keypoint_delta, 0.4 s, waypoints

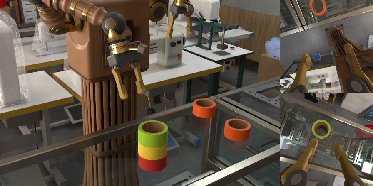R -20 433 989, 27 90 -33, -79 0 -62, 50. L 170 372 1460, -1 100 3, -84 1 -55, 100. Camera 674, 0 41 91, 100 -1 0

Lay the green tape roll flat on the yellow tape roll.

R487488519497502502497501502 L499492501504499495504499495
